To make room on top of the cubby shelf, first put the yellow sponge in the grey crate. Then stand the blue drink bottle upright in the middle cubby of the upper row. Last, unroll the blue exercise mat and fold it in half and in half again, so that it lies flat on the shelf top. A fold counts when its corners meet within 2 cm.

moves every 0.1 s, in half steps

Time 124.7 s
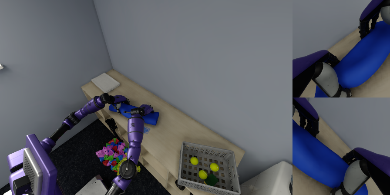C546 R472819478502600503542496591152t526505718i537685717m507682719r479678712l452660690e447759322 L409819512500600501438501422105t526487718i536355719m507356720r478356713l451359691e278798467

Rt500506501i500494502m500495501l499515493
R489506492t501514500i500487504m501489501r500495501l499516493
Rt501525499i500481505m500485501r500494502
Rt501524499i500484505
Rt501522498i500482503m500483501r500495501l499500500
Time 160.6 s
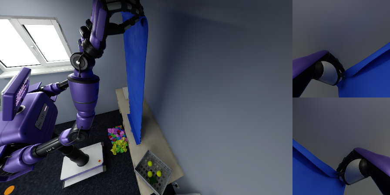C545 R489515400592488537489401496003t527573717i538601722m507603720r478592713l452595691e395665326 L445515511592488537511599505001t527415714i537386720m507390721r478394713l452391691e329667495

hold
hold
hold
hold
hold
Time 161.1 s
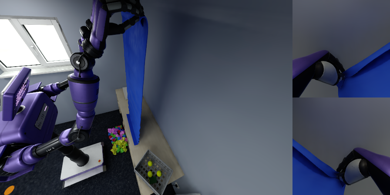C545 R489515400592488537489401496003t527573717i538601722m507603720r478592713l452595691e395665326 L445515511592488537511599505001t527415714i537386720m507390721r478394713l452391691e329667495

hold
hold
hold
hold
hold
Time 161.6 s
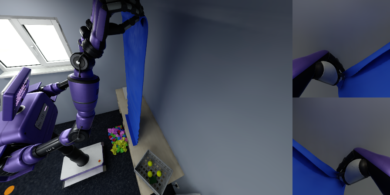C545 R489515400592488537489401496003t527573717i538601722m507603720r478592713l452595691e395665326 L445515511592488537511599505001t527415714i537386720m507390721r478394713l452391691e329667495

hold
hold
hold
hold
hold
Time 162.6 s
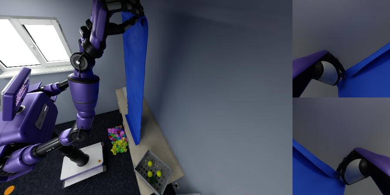C545 R489515400592488537489401496003t527573717i538601722m507603720r478592713l452595691e395665326 L445515511592488537511599505001t527415714i537386720m507390721r478394713l452391691e329667495

hold
hold
hold
hold
hold
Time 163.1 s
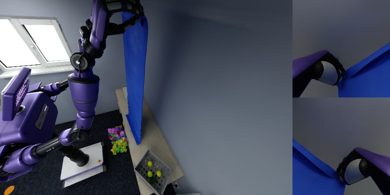C545 R489515400592488537489401496003t527573717i538601722m507603720r478592713l452595691e395665326 L445515511592488537511599505001t527415714i537386720m507390721r478394713l452391691e329667495

hold
hold
hold
hold
hold
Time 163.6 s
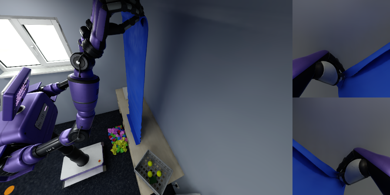C545 R489515400592488537489401496003t527573717i538601722m507603720r478592713l452595691e395665326 L445515511592488537511599505001t527415714i537386720m507390721r478394713l452391691e329667495

hold
hold
hold
hold
hold
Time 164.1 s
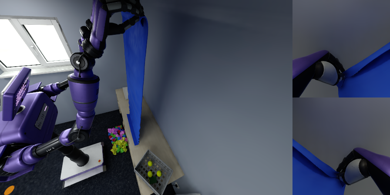C545 R489515400592488537489401496003t527573717i538601722m507603720r478592713l452595691e395665326 L445515511592488537511599505001t527415714i537386720m507390721r478394713l452391691e329667495

hold
hold
hold
hold
hold
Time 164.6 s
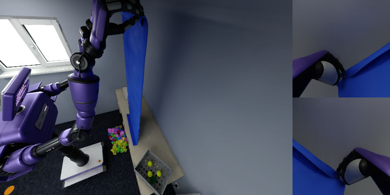C545 R489515400592488537489401496003t527573717i538601722m507603720r478592713l452595691e395665326 L445515511592488537511599505001t527415714i537386720m507390721r478394713l452391691e329667495

hold
hold
hold
hold
hold
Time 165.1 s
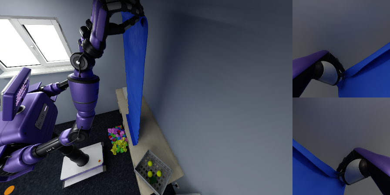C545 R489515400592488537489401496003t527573717i538601722m507603720r478592713l452595691e395665326 L445515511592488537511599505001t527415714i537386720m507390721r478394713l452391691e329667495

hold
hold
hold
hold
hold
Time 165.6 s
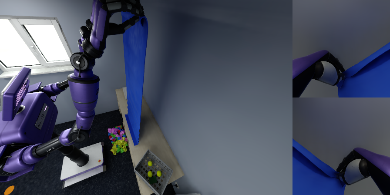C545 R489515400592488537489401496003t527573717i538601722m507603720r478592713l452595691e395665326 L445515511592488537511599505001t527415714i537386720m507390721r478394713l452391691e329667495

hold
hold
hold
hold
hold
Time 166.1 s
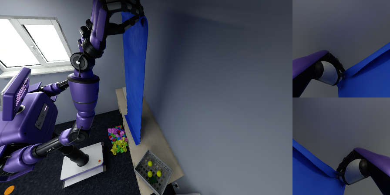C545 R489515400592488537489401496003t527573717i538601722m507603720r478592713l452595691e395665326 L445515511592488537511599505001t527415714i537386720m507390721r478394713l452391691e329667495

hold
hold
hold
hold
hold
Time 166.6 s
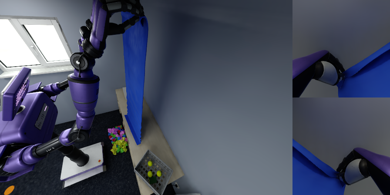C545 R489515400592488537489401496003t527573717i538601722m507603720r478592713l452595691e395665326 L445515511592488537511599505001t527415714i537386720m507390721r478394713l452391691e329667495

hold
hold
hold
hold
hold
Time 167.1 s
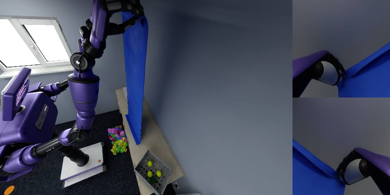C545 R489515400592488537489401496003t527573717i538601722m507603720r478592713l452595691e395665326 L445515511592488537511599505001t527415714i537386720m507390721r478394713l452391691e329667495

hold
hold
hold
hold
hold
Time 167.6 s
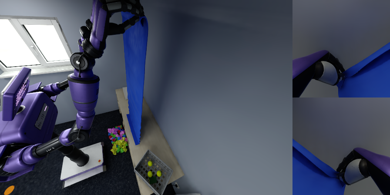C545 R489515400592488537489401496003t527573717i538601722m507603720r478592713l452595691e395665326 L445515511592488537511599505001t527415714i537386720m507390721r478394713l452391691e329667495

hold
hold
hold
hold
hold
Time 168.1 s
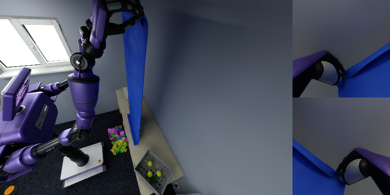C545 R489515400592488537489401496003t527573717i538601722m507603720r478592713l452595691e395665326 L445515511592488537511599505001t527415714i537386720m507390721r478394713l452391691e329667495

hold
hold
hold
hold
hold
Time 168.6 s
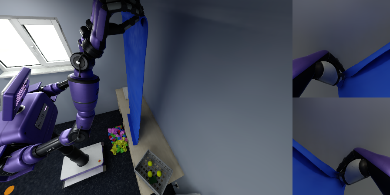C545 R489515400592488537489401496003t527573717i538601722m507603720r478592713l452595691e395665326 L445515511592488537511599505001t527415714i537386720m507390721r478394713l452391691e329667495

hold
hold
hold
hold
hold
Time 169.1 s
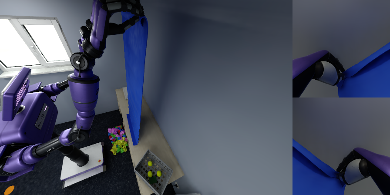C545 R489515400592488537489401496003t527573717i538601722m507603720r478592713l452595691e395665326 L445515511592488537511599505001t527415714i537386720m507390721r478394713l452391691e329667495

hold
hold
hold
hold
hold
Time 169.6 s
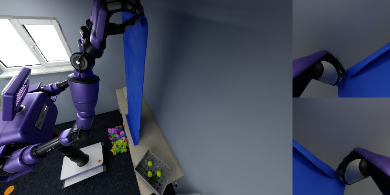C545 R489515400592488537489401496003t527573717i538601722m507603720r478592713l452595691e395665326 L445515511592488537511599505001t527415714i537386720m507390721r478394713l452391691e329667495

hold
hold
hold
hold
hold
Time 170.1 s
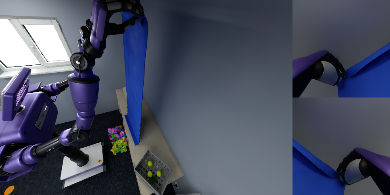C545 R489515400592488537489401496003t527573717i538601722m507603720r478592713l452595691e395665326 L445515511592488537511599505001t527415714i537386720m507390721r478394713l452391691e329667495

hold
hold
hold
hold
hold
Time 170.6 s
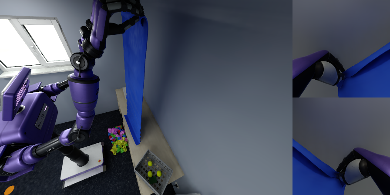C545 R489515400592488537489401496003t527573717i538601722m507603720r478592713l452595691e395665326 L445515511592488537511599505001t527415714i537386720m507390721r478394713l452391691e329667495

hold
hold
hold
hold
hold
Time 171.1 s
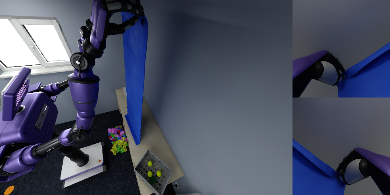C545 R489515400592488537489401496003t527573717i538601722m507603720r478592713l452595691e395665326 L445515511592488537511599505001t527415714i537386720m507390721r478394713l452391691e329667495

hold
hold
hold
hold
hold
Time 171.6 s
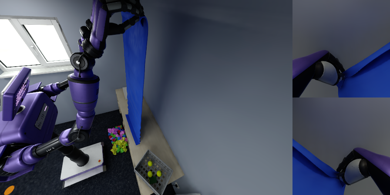C545 R489515400592488537489401496003t527573717i538601722m507603720r478592713l452595691e395665326 L445515511592488537511599505001t527415714i537386720m507390721r478394713l452391691e329667495

hold
hold
hold
hold
hold
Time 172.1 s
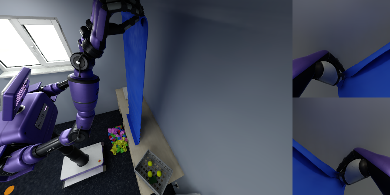C545 R489515400592488537489401496003t527573717i538601722m507603720r478592713l452595691e395665326 L445515511592488537511599505001t527415714i537386720m507390721r478394713l452391691e329667495

hold
hold
hold
hold
hold
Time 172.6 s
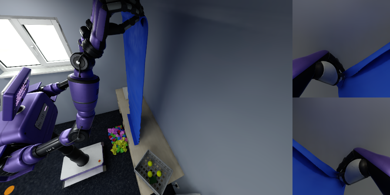C545 R489515400592488537489401496003t527573717i538601722m507603720r478592713l452595691e395665326 L445515511592488537511599505001t527415714i537386720m507390721r478394713l452391691e329667495

hold
hold
hold
hold
hold
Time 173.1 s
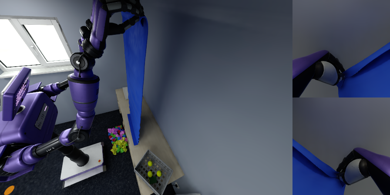C545 R489515400592488537489401496003t527573717i538601722m507603720r478592713l452595691e395665326 L445515511592488537511599505001t527415714i537386720m507390721r478394713l452391691e329667495

hold
hold
hold
hold
hold
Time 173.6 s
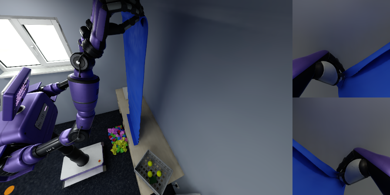C545 R489515400592488537489401496003t527573717i538601722m507603720r478592713l452595691e395665326 L445515511592488537511599505001t527415714i537386720m507390721r478394713l452391691e329667495

hold
hold
hold
hold
hold
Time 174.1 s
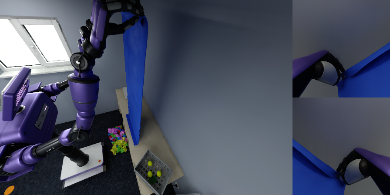C545 R489515400592488537489401496003t527573717i538601722m507603720r478592713l452595691e395665326 L445515511592488537511599505001t527415714i537386720m507390721r478394713l452391691e329667495

hold
hold
hold
hold
hold
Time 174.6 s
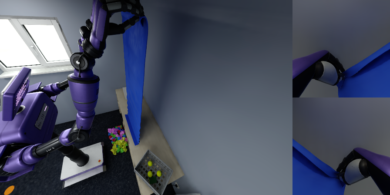C545 R489515400592488537489401496003t527573717i538601722m507603720r478592713l452595691e395665326 L445515511592488537511599505001t527415714i537386720m507390721r478394713l452391691e329667495

hold
hold
hold
hold
hold
